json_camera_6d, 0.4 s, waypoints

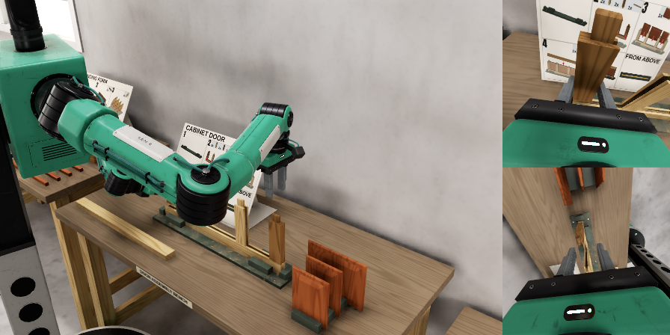R 66 58 1358, 2 89 46, -68 35 -64, 42. L -299 59 1756, 61 6 79, 75 29 -60, 43. Base. Camera 1775, -3 -89 -46
{"right": {"position": [0.066, 0.058, 1.358], "rotation": [0.732, 0.296, -0.614, -0.681, 0.350, -0.644], "gripper": 0.042}, "left": {"position": [-0.299, 0.059, 1.756], "rotation": [0.262, -0.956, -0.133, 0.747, 0.288, -0.599], "gripper": 0.043}, "base": [0.000, 0.000, 0.000]}

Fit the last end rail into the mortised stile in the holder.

{"right": {"position": [0.065, 0.057, 1.359], "rotation": [0.732, 0.295, -0.614, -0.681, 0.350, -0.644], "gripper": 0.042}, "left": {"position": [-0.297, 0.066, 1.761], "rotation": [0.257, -0.956, -0.141, 0.744, 0.289, -0.602], "gripper": 0.033}, "base": [0.000, 0.000, 0.000]}
